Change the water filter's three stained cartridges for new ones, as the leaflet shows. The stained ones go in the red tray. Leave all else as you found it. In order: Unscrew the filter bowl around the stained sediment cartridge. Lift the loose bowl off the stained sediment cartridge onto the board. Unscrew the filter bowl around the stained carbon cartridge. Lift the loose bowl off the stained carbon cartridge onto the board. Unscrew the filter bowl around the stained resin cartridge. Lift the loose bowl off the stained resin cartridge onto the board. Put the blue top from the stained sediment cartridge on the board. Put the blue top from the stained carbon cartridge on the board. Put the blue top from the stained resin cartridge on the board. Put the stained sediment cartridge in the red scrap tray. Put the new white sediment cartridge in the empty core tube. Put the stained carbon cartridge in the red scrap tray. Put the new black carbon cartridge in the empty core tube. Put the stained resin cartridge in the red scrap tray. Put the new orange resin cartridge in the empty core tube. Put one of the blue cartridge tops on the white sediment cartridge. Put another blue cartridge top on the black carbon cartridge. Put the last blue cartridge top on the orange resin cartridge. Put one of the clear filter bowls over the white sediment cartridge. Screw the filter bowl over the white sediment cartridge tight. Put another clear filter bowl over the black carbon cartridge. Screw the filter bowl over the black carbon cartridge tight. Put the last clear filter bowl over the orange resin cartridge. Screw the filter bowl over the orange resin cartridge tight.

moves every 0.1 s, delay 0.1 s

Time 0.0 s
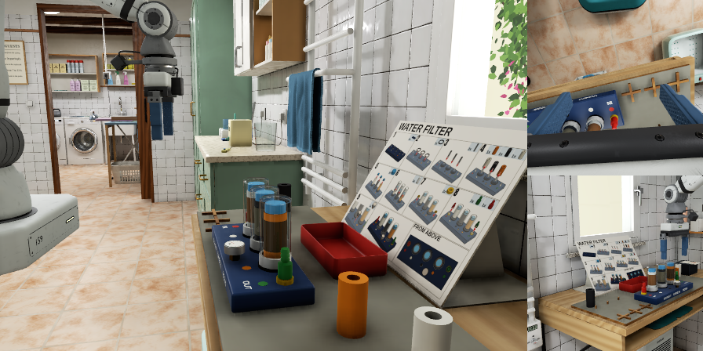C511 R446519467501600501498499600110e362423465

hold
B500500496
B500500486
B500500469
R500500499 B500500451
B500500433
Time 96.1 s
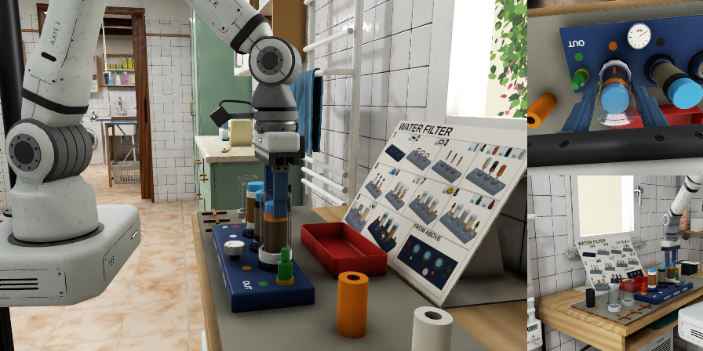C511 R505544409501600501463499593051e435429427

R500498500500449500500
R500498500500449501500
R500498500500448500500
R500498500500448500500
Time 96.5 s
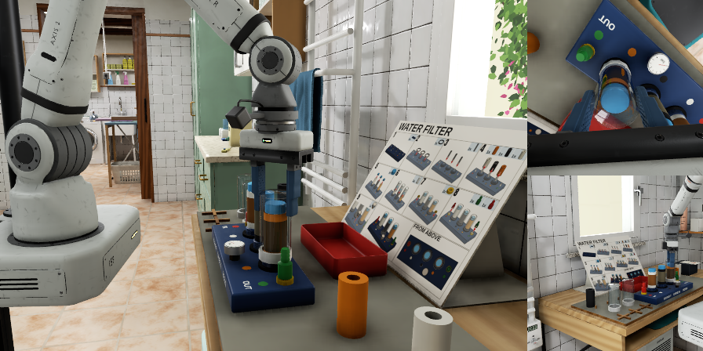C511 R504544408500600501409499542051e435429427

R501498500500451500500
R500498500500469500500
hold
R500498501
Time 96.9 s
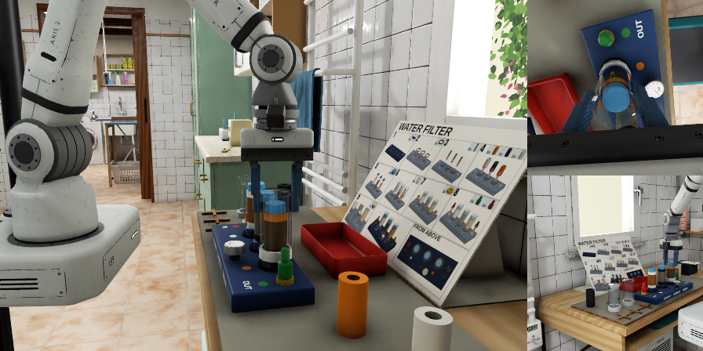C511 R505544407499600501400499497051e435429427

R500499500500500500500
hold
hold
R500485499
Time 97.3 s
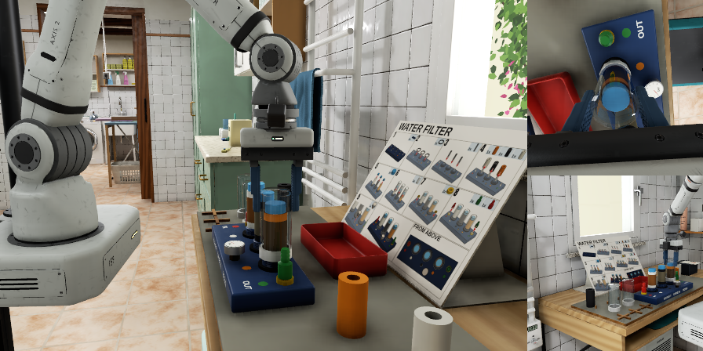C511 R505544407499600501400499496051e435429427

R500469499
R499457499
R499455500
R499458500
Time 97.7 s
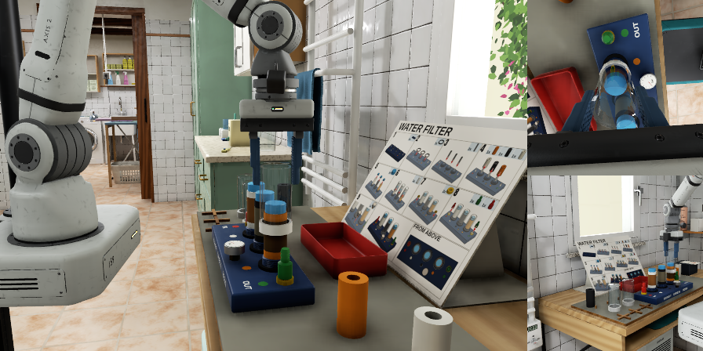C511 R505530407499600501400500497051e429426428

R499465500
R500479500
hold
hold
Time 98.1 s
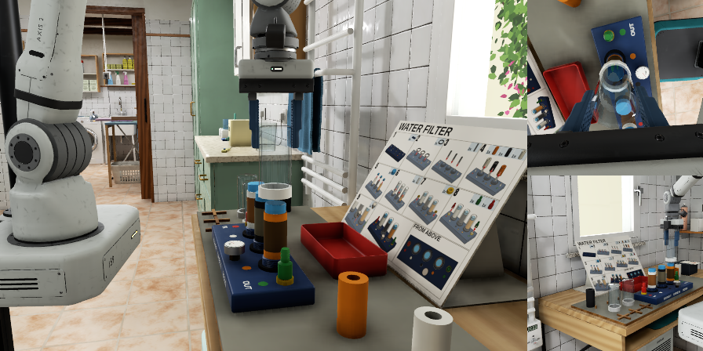C511 R504518407499600501400499497051e422425430

hold
R500494499500508500500
R500489497500516500500
R501489493500519500500
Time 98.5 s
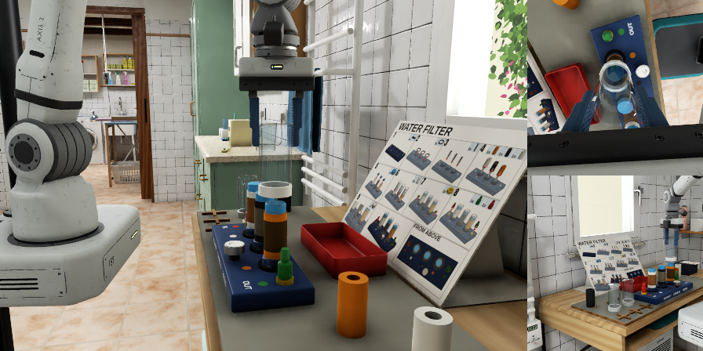C511 R505516406499600501400499508051e422425430

R501492489500519500500
R501498481500519500500
R501504475500520500500
R501509471500520500500
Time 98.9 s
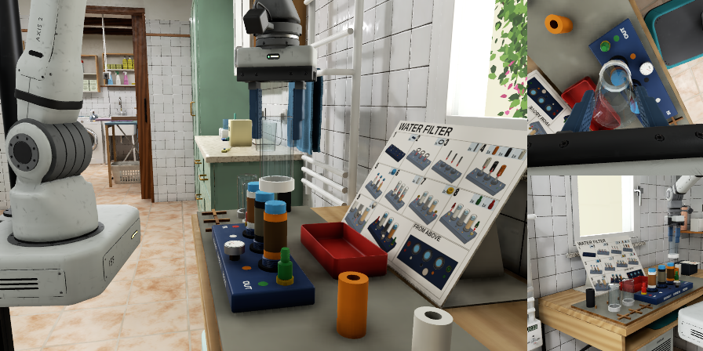C511 R505515399500600502407499536051e424425428

R500513469500519500500
R500516469499519500500
R501518471499519500500
R501520473500519500500
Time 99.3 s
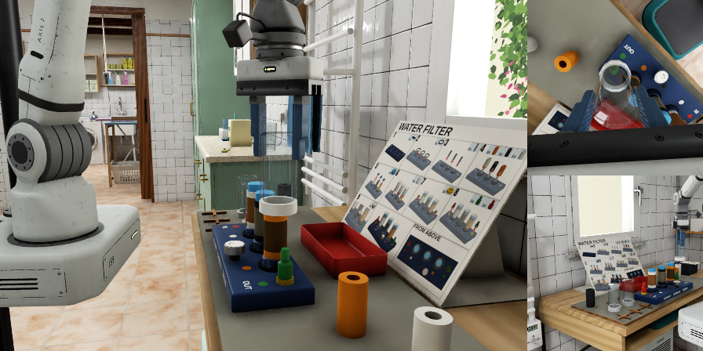C511 R505522387500600501421499561051e429427423

R499521473500519500500
R499522473499519500500
R499523475499519500500
R500525479500519500500
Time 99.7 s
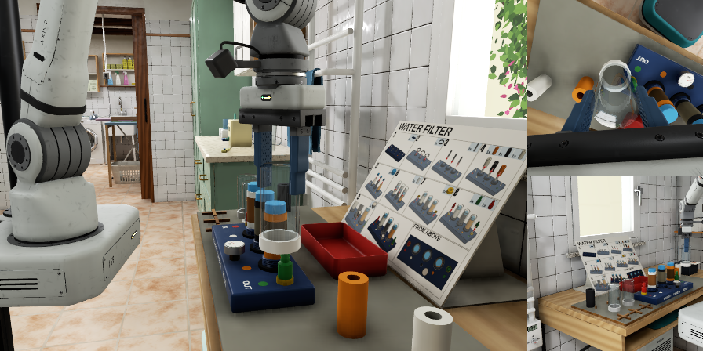C511 R505531376500600501441499581051e435430416

R500527481500519500500
R500530486500519500500
R500532490500519500500
R500530494500520500500
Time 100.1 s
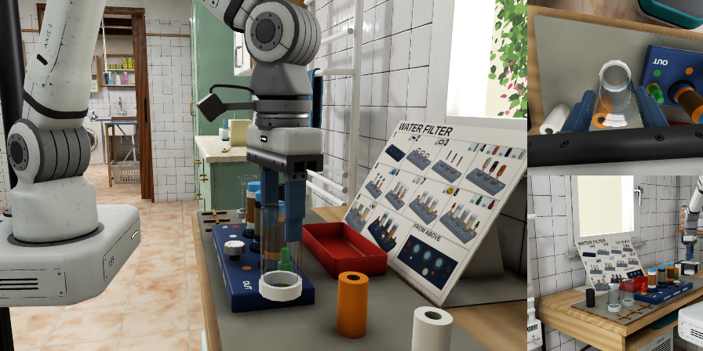C511 R505542370500600502463499593051e440433411

R500526496500520500500
R500519497499519500500
R500513499499517500500
R501509500500511500500
